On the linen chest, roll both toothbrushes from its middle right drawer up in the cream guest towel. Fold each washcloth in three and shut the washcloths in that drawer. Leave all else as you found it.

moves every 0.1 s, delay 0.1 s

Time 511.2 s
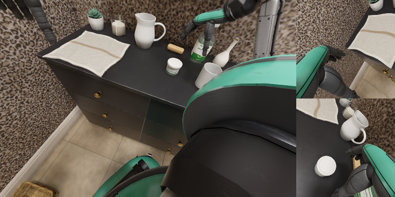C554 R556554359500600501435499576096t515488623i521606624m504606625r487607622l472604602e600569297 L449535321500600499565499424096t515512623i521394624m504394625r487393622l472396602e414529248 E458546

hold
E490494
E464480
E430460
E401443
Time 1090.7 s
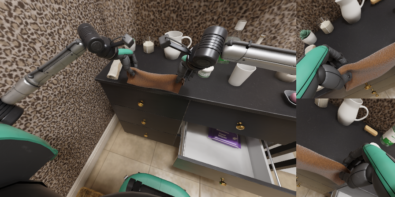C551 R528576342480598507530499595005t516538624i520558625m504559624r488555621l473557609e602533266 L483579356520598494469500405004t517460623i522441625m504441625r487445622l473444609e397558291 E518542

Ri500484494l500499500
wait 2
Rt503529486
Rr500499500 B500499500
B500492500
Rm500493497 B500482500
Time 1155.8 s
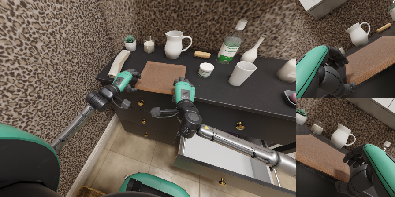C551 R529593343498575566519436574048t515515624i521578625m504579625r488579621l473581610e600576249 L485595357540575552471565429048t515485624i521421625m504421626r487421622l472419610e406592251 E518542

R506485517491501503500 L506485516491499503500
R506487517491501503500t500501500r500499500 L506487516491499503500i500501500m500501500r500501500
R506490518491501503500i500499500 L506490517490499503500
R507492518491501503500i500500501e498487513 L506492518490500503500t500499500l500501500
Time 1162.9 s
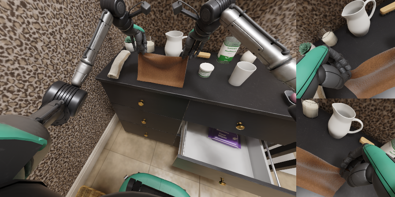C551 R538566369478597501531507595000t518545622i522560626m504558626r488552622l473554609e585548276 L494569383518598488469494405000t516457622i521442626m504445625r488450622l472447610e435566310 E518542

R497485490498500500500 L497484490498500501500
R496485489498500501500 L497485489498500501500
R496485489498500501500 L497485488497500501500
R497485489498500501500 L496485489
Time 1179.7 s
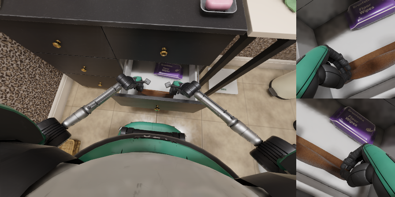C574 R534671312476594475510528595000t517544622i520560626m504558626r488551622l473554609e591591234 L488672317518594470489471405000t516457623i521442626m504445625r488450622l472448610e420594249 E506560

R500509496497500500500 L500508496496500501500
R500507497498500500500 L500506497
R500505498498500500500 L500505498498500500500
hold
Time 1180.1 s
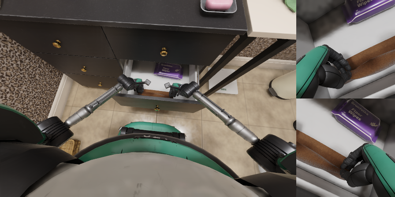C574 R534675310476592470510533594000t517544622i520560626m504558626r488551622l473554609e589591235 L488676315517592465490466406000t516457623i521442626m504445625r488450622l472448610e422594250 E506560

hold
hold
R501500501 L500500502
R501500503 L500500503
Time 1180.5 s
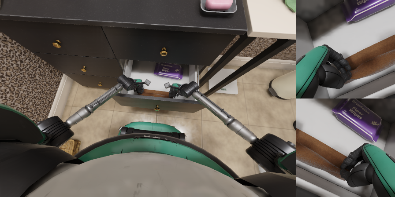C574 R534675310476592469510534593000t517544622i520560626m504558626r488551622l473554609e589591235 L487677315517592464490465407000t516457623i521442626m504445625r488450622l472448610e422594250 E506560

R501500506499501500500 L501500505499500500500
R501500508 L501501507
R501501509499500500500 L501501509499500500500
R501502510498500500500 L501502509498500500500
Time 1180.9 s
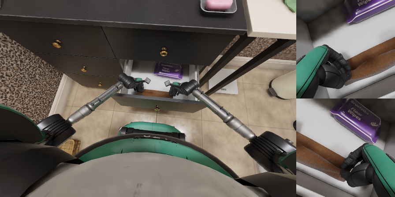C574 R534675312475592468511535593000t517544622i520560626m504558626r488551622l473554609e588591237 L488677317517591463490464407000t516457623i521442626m504445625r488450622l472448610e423594252 E506560

R501503510 L501503509498500501500
R502503509499500500500 L500504509498500501500
R502504509498500500500 L501504509498500500500
R501504510498500500500 L501504508498500500500
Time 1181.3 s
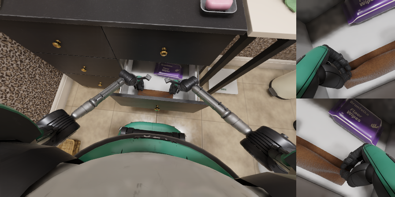C574 R535677316475591466510537592000t517544622i520560626m504558626r488551622l473554609e586592241 L488679321516590460490462408000t516457623i521442626m504445625r488450622l472448610e426594256 E506560

R501506509498500500500 L500505508498500500500
R501506508498500500500 L500506507498500500500
R502507507497500500500 L501507507498500500500
R502507508 L501507507498500501500
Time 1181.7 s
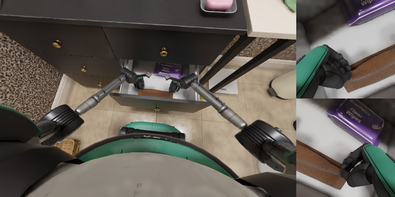C574 R535679320475589463510541591000t517544622i520559626m504558626r488551622l473554609e583592245 L489681324517589458490459409000t516457623i521442626m504445625r488450622l472448610e430594259 E506560

R501507507498500500500 L501507507498500501500
R501507507498500500500 L501508506498500500500
R501508506498500500500 L500508506498500500500
R502508506 L500508505498500500500
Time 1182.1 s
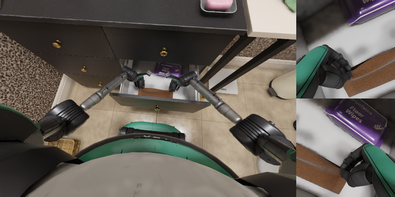C574 R535683322475588460510544589000t517544622i520559626m504558626r488551622l473554609e579591250 L489684327516588455490456411000t516457623i521442626m504445625r488450622l472448610e434594264 E506560

R501509505499500500500 L500508505
R502509505498500500500 L500508504499500501500
R501507504 L500508504499500501500
R501506503 L500507503499500500500
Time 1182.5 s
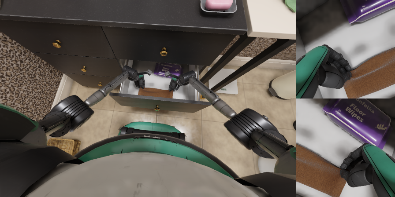C574 R536686325474587457509546588000t517544622i520559626m504558626r488551622l473554609e575591254 L489688329515587453490454412000t516457623i521442626m504445625r488450622l472448610e438593267 E506560

R501505503 L500505502
R501504502500501500500 L500503502
hold
hold
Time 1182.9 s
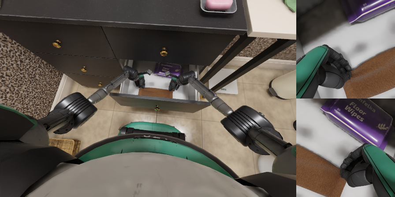C574 R536688325474587457510546588000t517544622i520559626m504558626r488551622l473554609e573591256 L489690329516586452490453412000t516457623i521442626m504445625r488450622l472448610e441592269 E506560

hold
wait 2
R500500500504499499500t502523488 L500500501504500500500i499518493
R500500501509499499500t501516493i500485495m501493497r500502500l500502500 L500500502509500499500t501482492i499514495m500505498r499498500l500498500
R500499501512500499500t499500500i501495498m500499499r500507500l499507500 L500499502512500499500t499498499i499504498m500498500r499492500l500493500
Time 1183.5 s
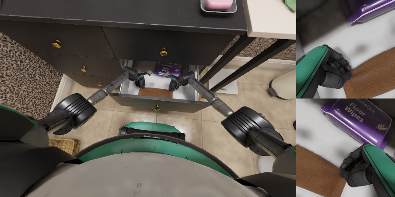C574 R536689326475588460510543590000t517544622i520559626m504558626r488551622l473554609e573591256 L489690330516588456490457410000t517458623i522442626m504445625r488450622l472448610e441592269 E506560

R500498503512500499500t498492502i501499499m500501499r500508500l500506500 L500498503512500499500t498506501i499500499m500497500r500493500l500494500
R499498503511500499500t498485502i500506499m500507499r500510500l499510500 L500497504511500499500t498514501i499493499m500491500r500488500l500488500
R499498503510500500500t497489502i500502500m500503500r500503500l500503500e506501491 L500497504510500498500t498510502i500497500m500496500r500496500l500495500
R499496504508500500500t499490500i500506500m500506500r500506500l500507500 L500496503508500499500t499510501i500493500m500493500r500493500l501493500
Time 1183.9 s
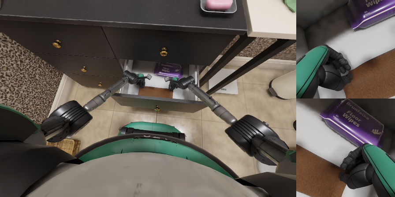C574 R536688328477594476511527596013t515534624i521561625m504562625r488561621l472563609e576593249 L489690332517594471489472405013t515466624i521439625m504439625r487439622l472438610e437594263 E506560

R500494503506500500500t500497500i500502500m500502500r500503500l500503500 L501494503506500499500t500503500i500497500m500497500r500497500
R500490502504500500500t500494500i500507500m500507500r500509500l500508500 L501490502504500499500t501507500i500492500m500492500r500491500l500492500
R500487501503500500500t500498500i500503500m500502500r500503500l500503500 L500487502503500500500t501502500i500498500m500498500r500497500l500497500
R500487500t500495500i500506500m500506500r500506500l500506500 L499487500502500500500t500505500i500495500m500495500r500494500l500494500
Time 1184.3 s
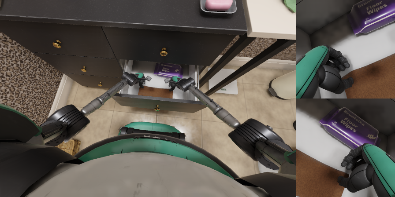C574 R536685329477596484511519598025t515527624i521567625m504567625r488567622l472569609e579593247 L490687333519596478489480403027t515474624i521432625m504432625r487432622l473431610e434595260 E506560

R501488498t500498500i500502500m500502500r500502500l500502500 L498488498t500502500i500498500m500498500r500498500l500497500
R502485497t500496500i500504500m500504500r500504500l500504500 L496484498t500504500i500497500m500497500r500497500l500496500e486498496
R503480495i500502500 L495480497i500498500m500498500r500498500e483498495
R504478495501500500500r500502500 L495478496501500500500l500498499e483498493
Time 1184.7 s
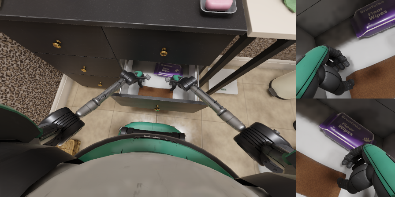C574 R537679328477596485511518598033t515523624i521571625m504571625r488571622l472573609e582592244 L488681333519596479489481402033t515477624i521429625m504429625r487429622l473427610e430595257 E506560

R504478495i500501500l500501500 L495478496i500499500m500499500
R503482496r500501500 L496482497t500501500l500499500
R502488497 L497488497500500500500
R501494499 L498494499
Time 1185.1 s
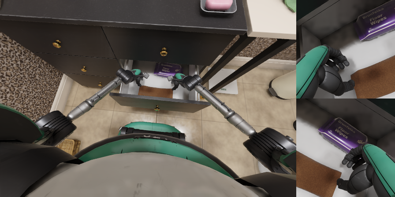C574 R539671327477596486511517598035t515522624i521572625m504572625r488573622l472575609e588591240 L487672331519596481489482402036t515478624i521428625m504428625r487427622l473425609e424594255 E506560

hold
hold
hold
R499493498501500500500 L500493498
R499486495 L500485496501500499500
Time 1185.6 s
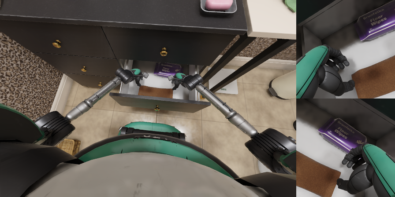C574 R539670326477596485511517598035t515522624i521572625m504572625r488573622l472575609e589591239 L486671331519596481489482402036t515479624i521428625m504428625r487427622l473425609e423594254 E506560

R498477492502500500500 L498476494502500499500
R497470490503500501500 L497469492503500499500
R497462491503500501500 L498462492503500499500
R499458492503500501500e518490492 L498457493503500499500
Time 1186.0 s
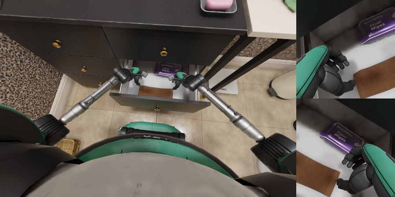C574 R538661324477597489511514598035t515522624i521572625m504572625r488573622l472575609e592590235 L486662329520597483489485402036t515479624i521428625m504428625r487427622l473425609e418593250 E506560

R499455494 L498455495502500499500
R499454495501500500500 L498455496501500499500
R500454497501500500500 L498454497501500500500
R501455498 L498454497501500500500e488492505
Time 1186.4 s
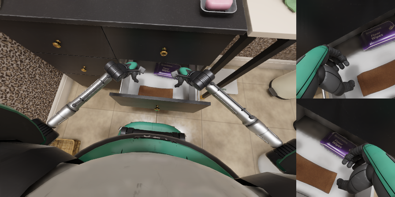C574 R538643321476597492511511599035t515522624i521572625m504572625r488573622l472575609e599586232 L485644327521597487489489401036t515479624i521428625m504428625r487427622l473425609e412590248 E506560

R502458499501499500500 L499458498
R502463499 L499464499501500500500
R501472499 L499472500
R501481500500500500500 L499480500
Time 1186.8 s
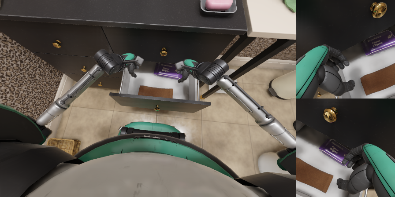C574 R539625320476597494511509599035t515522624i521572625m504572625r488573622l472575609e603582233 L484627326521597489490491401036t515479624i521428625m504428625r487427622l473425609e408587250 E506560

R501490500 L500490500
hold
hold
hold
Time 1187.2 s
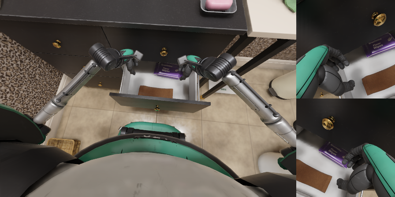C574 R539620320477597494511508599035t515522624i521572625m504572625r488573622l472575609e604581233 L484622326521597489489491401036t515479624i521428625m504428625r487427622l473425609e407587251 E506560

hold
R500499500 L500498500
R500493501e495498497 L500492500e503496496
R499483501501500500500e489493493 L500483500501500500500e508490492
R499475500e485487490 L500476500e511484489
R499473499e485485490 L499474499e512482490
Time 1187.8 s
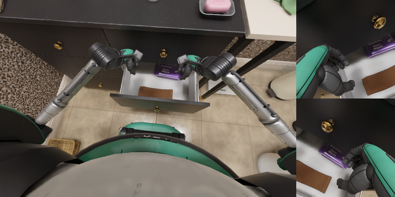C573 R539620321476597495511508599035t515522624i521572625m504572625r488573622l472575609e602583233 L484621327521597489489491401036t515479624i521428625m504428625r487427622l473425609e409588250 E506560

R500474499e485485491 L499475499e511482491
R500479500e485486491 L500480500e511482491
R500487500e485486490 L500487500499500500500e511482490
R499496500e487493492 L500495499e509490491
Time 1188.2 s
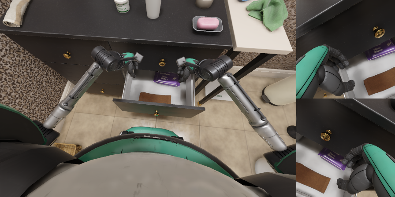C570 R540620326476597495511508599035t515522624i521572625m504572625r488573622l472575609e597588235 L484622332521597490489492401036t515479624i521428625m504428625r487427622l473425609e414592252 E506560

R500501499e492499496 Le505498495
hold
R500498501500500500500
L500499501
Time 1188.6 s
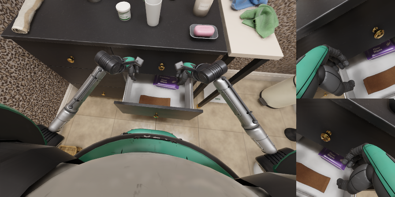C569 R540624328476597495511508599035t515522624i521572625m504572625r488573622l472575609e594591234 L485626334521597489489491401036t515479624i521428625m504428625r487427622l473425609e417594252 E506560

Rt500499500m500501500l500501500 L500498500i500499500m500499500r500499500
R500492499 L499492500
R501485500i500501500r500501500 L499485500t500501500l500499500
R502475501501500500500 L498476500501500499500
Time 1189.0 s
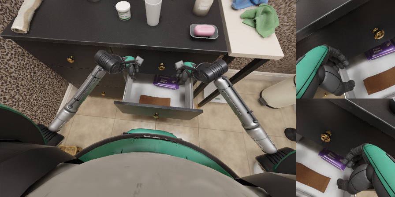C569 R540623328476597494511508599036t514521624i521572625m504573625r488573622l472575609e594591234 L485624334522597489489491401037t515479624i521427625m504427625r487427622l473425609e417594252 E506560

R502468501t501498500i500501500m500501500r500501500l500501500 L498468501502500499500i500499500m500499500r500499500
R503461501502500500500i500501500 L497461501502500499500t500501500l500499500
R503457502502500500500i500501500m500502500r500501500l500502500 L497457502502500499500t500502500i500498500m500498500r500498500l500498500
R503456503502500500500t500499500i500501500 L497456503i500499500m500499500
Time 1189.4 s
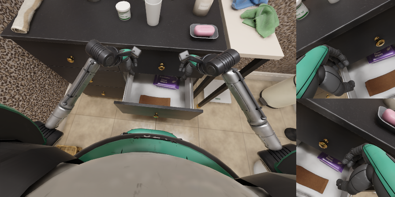C569 R541610328476597496511506599039t515520624i521574625m504574625r488574622l472576609e595589237 L484612334523597491489494401039t515480624i521426625m504426625r487426622l473424609e416593255 E506560

R503457504t500499500i500502500r500502500 L497457503502500500500i500499500m500499500
R504458505503500500500i500501500r500501500l500501500 L497458504503500499500m500499500
R504459506504499500500t500498500i500501500m500501500r500502500l500501500 L497459506505501499500t500501500i500499500r500499500l500499500
R504460510506499500500i500501500r500501500l500501500 L498460510506501499500i500499500m500499500
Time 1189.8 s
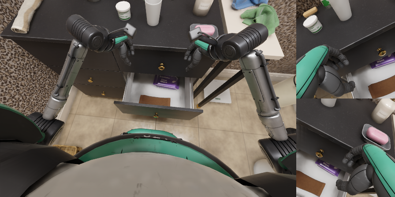C569 R543593329476597500511503599041t515519624i521575625m504575625r488576622l472578609e596587245 L482594336524597495489497401041t515481624i521425625m504425625r487424622l473422609e417591262 E506560

R505461515507499500500t500498500i500502500m500502500r500501500l500502500 L499461515507501499500t500502500i500498500m500499500r500498500l500498500
R506463521508499499500r500501500l500501500 L499463522507500499500m500499500
R506465526508500499500t500499500l500501500 L499464525508500499500m500498500
R505468527507500499500r500501500 L500468526507501499500m500499500
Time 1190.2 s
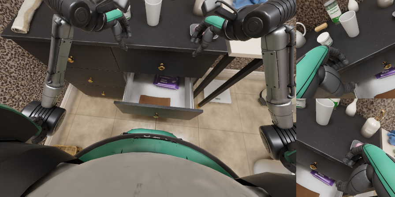C569 R545576335477597509510493599045t515517624i521577625m504577625r488577622l472579609e596584254 L482578343525597504488507401044t515483624i521423625m504424625r487423622l472421610e419587272 E506560

R505472524506500500500t500499500r500501500l500501500 L500472524506501499500t501501500i500499500m500499500l500499500
R504479519505500500500 L500479519505500499500
R503486514504500500500 L500486513504500499500t500501500
R502493507 L500493507
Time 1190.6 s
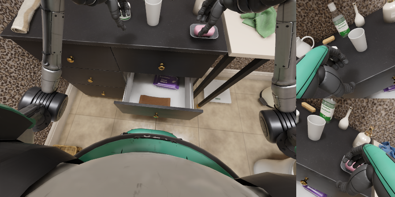C569 R547565345478596517510485598046t515516624i521577625m504577625r487578622l472580609e594580263 L482566353526596512487516402046t515484624i521423625m504422625r487422622l472420610e421583281 E506560

R501497502 L500497502501500500500
L500499500
hold
E500498
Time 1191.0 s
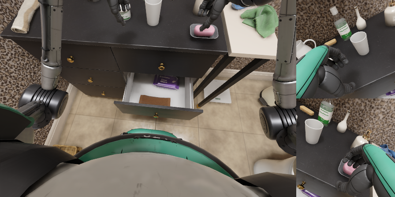C569 R547563347478596519510483598046t515516624i521577625m504577625r487578622l472580609e594579264 L482565355526595514487517402047t515484624i521422625m504422625r487422622l472420610e422582282 E506560

E501481
E504453
E506425
E507412
E506423
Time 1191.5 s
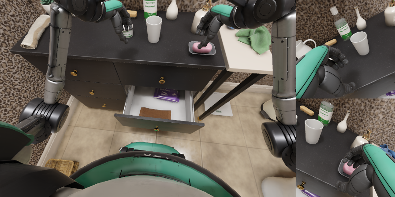C561 R548565344478596519511483598046t515516624i521577625m504577625r487578622l472580609e594581261 L483566352527595513486518403047t515484624i521422625m504422625r487422622l472420610e422584280 E507552

E504450
hold
hold
hold
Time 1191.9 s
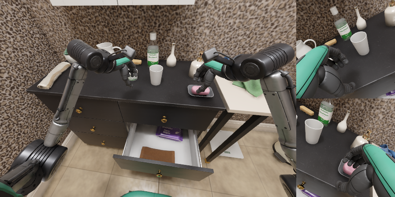C545 R551569340478596519513483598046t515516624i521577625m504577625r487578622l472580609e595585255 L485571349527595513484518403047t515484624i521422625m504422625r487422622l472420610e423588278 E508537

hold
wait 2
B500498500
B500493500
B500484500
